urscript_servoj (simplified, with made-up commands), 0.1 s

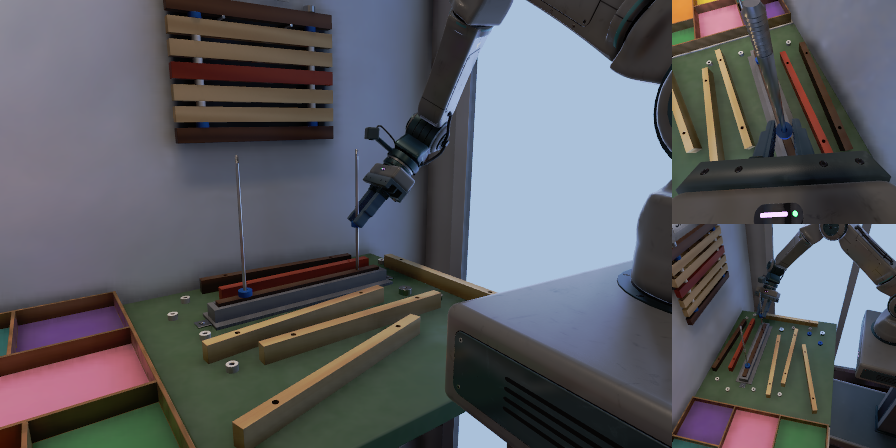R joints 11 49 -2 90 54 58 49, 639 33 139, 10 66 -74, 99 -15 0, 23. Torso joints 580. Base. Camera -103 461 315, 87 -45 -21, -46 -89 -1
servoj([0.1855, 0.8638, -0.0272, 1.5778, 0.9447, 1.0047, 0.8634])
rq_move(202)
set_torso([0.580])
set_base([0.000, 0.000, 0.0000])

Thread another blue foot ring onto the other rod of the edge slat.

servoj([0.1995, 0.9530, -0.0061, 1.5631, 0.9742, 0.9490, 0.7978])
rq_move(211)
set_base([0.000, 0.000, -0.0006])
